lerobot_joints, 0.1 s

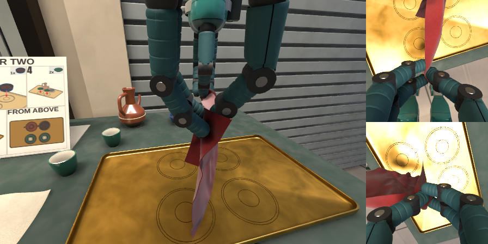R joints 112 37 -89 85 108 -80 71, 469 -10 215, 0 0 -100, 100 -3 0, 0, tips 0 -5 143, 12 1 143, -12 7 146. L joints 92 31 -60 124 -100 105 14, 336 -6 219, 26 -2 -97, -5 -100 1, 0, tips 0 6 147, 12 -6 148, -12 -5 148. Torso joints 481. Base. Head 4 24. Camera 200 6 270, 91 7 -41, 7 -100 0
{"right_j1.pos": 111.6, "right_j2.pos": 36.6, "right_j3.pos": -88.9, "right_j4.pos": 85.5, "right_j5.pos": 108.2, "right_j6.pos": -80.5, "right_j7.pos": 71.2, "right_grip.pos": 0, "right_thumb_x.pos": 0.0, "right_thumb_y.pos": -4.9, "right_thumb_z.pos": 143.1, "right_index_x.pos": 11.5, "right_index_y.pos": 1.4, "right_index_z.pos": 143.2, "right_middle_x.pos": -11.5, "right_middle_y.pos": 6.6, "right_middle_z.pos": 146.1, "left_j1.pos": 91.6, "left_j2.pos": 31.5, "left_j3.pos": -59.7, "left_j4.pos": 123.7, "left_j5.pos": -100.4, "left_j6.pos": 105.1, "left_j7.pos": 14.2, "left_grip.pos": 0, "left_thumb_x.pos": 0.0, "left_thumb_y.pos": 5.8, "left_thumb_z.pos": 147.0, "left_index_x.pos": 11.5, "left_index_y.pos": -5.9, "left_index_z.pos": 148.0, "left_middle_x.pos": -11.5, "left_middle_y.pos": -4.5, "left_middle_z.pos": 148.0, "t1.pos": 480.8, "forward.pos": 0.0, "left.pos": 0.0, "turn_left.pos": 0.0, "pan.pos": 4.1, "tilt.pos": 23.9}

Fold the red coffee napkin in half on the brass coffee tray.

{"right_j1.pos": 111.4, "right_j2.pos": 36.8, "right_j3.pos": -89.1, "right_j4.pos": 86.6, "right_j5.pos": 108.0, "right_j6.pos": -80.2, "right_j7.pos": 71.8, "right_grip.pos": 0, "right_thumb_x.pos": 0.0, "right_thumb_y.pos": 2.6, "right_thumb_z.pos": 139.4, "right_index_x.pos": 11.5, "right_index_y.pos": 0.0, "right_index_z.pos": 142.3, "right_middle_x.pos": -11.5, "right_middle_y.pos": -1.7, "right_middle_z.pos": 142.4, "left_j1.pos": 93.9, "left_j2.pos": 31.9, "left_j3.pos": -61.3, "left_j4.pos": 122.5, "left_j5.pos": -96.7, "left_j6.pos": 102.9, "left_j7.pos": 16.2, "left_grip.pos": 0, "left_thumb_x.pos": 0.0, "left_thumb_y.pos": -6.6, "left_thumb_z.pos": 141.3, "left_index_x.pos": 11.5, "left_index_y.pos": 4.7, "left_index_z.pos": 143.2, "left_middle_x.pos": -11.5, "left_middle_y.pos": 6.6, "left_middle_z.pos": 143.4, "t1.pos": 481.0, "forward.pos": -0.1, "left.pos": 0.2, "turn_left.pos": 0.0, "pan.pos": 4.2, "tilt.pos": 23.9}
